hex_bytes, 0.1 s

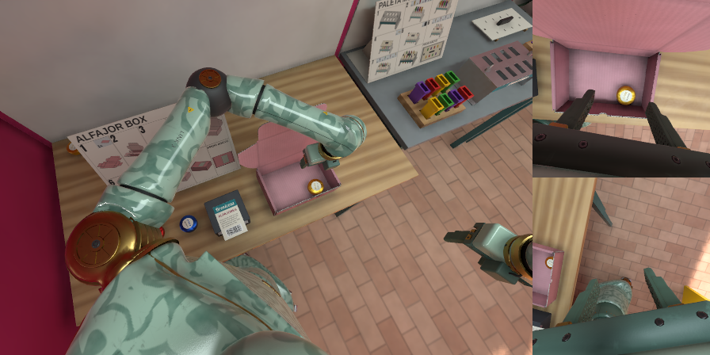R 431 495 40, 13 98 16, 78 0 -62, 66. L 171 642 304, -4 98 17, 96 -1 28, 76. Base. Camera 1636, 3 93 36, 100 -3 0

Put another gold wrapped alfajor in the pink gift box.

8008008008008008006728987987057F481C8064FB800800800
